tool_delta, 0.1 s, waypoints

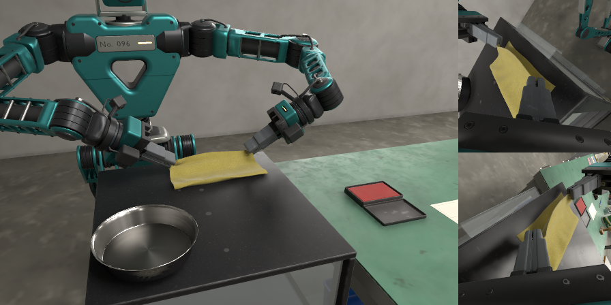R -130 325 676, 74 56 37, 65 -73 -20, 1. L 53 323 741, -81 56 -17, 38 73 57, 2. Camera 1236, 0 41 91, 100 0 0

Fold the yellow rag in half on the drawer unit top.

R500499499500500501514 L501500500500500500514
